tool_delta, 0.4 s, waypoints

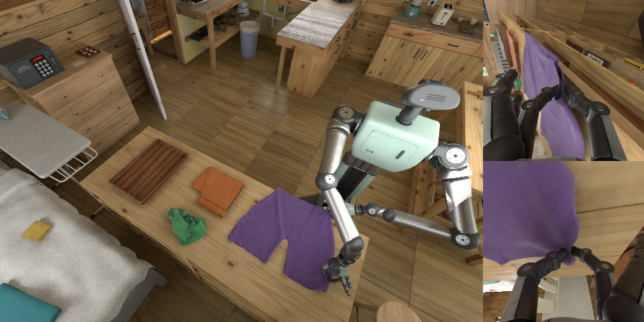R 464 1255 214, -23 92 -31, 82 1 -57, 0, tips 0 -1 140, 23 103 128, 0 16 146, -23 105 127. L 563 1264 580, -77 60 23, 58 80 -17, 0, tips 0 8 145, 23 -78 145, 0 -9 148, -23 -78 145. Base. Camera 1312, 2 80 60, 100 -2 0

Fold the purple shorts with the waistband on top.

R486492465500498498500t500501499i500499501m500488495r500501499 L503480490495502502500t500477487i500499500m500537476r500500500 B500500500
